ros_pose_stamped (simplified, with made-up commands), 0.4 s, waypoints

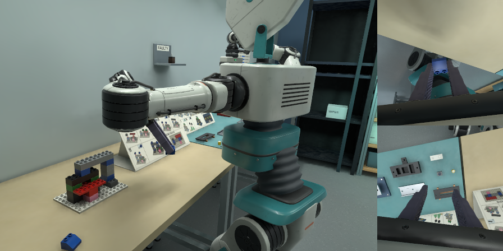R 430 -260 293, 0 0 -100, 0 100 0, 57. L 196 298 150, -30 -48 -82, 84 -54 1, 31. Base. Camera -449 770 438, 73 -63 -25, -64 -76 4
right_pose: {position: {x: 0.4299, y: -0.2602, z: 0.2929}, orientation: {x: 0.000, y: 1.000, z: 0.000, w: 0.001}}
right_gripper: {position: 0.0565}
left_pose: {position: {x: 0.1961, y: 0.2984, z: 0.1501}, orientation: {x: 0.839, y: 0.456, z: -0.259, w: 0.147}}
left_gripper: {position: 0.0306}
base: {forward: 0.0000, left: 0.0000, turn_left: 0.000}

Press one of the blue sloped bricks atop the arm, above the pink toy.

right_pose: {position: {x: 0.4298, y: -0.2604, z: 0.2933}, orientation: {x: 0.000, y: 1.000, z: 0.000, w: 0.000}}
left_pose: {position: {x: 0.2395, y: 0.3995, z: 0.1689}, orientation: {x: 0.724, y: 0.620, z: -0.229, w: 0.197}}
left_gripper: {position: 0.0000}
base: {forward: -0.0004, left: 0.0000, turn_left: 0.000}
